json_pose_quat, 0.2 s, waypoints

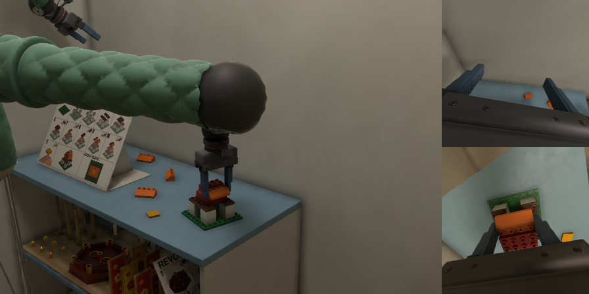R 576 -410 92, 0 1 -100, -98 22 0, 63. L 705 379 440, 75 -18 -64, -8 -98 18, 110. Base. Camera -312 -1281 643, 68 66 -32, 69 -72 -1
{"right": {"position": [0.576, -0.410, 0.092], "rotation": [0.002, -0.624, 0.781, 0.002], "gripper": 0.063}, "left": {"position": [0.705, 0.379, 0.440], "rotation": [0.098, 0.905, 0.000, 0.415], "gripper": 0.110}, "base": [0.000, 0.000, 0.000]}

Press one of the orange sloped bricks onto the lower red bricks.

{"right": {"position": [0.576, -0.409, 0.091], "rotation": [0.000, -0.626, 0.780, 0.001], "gripper": 0.074}}
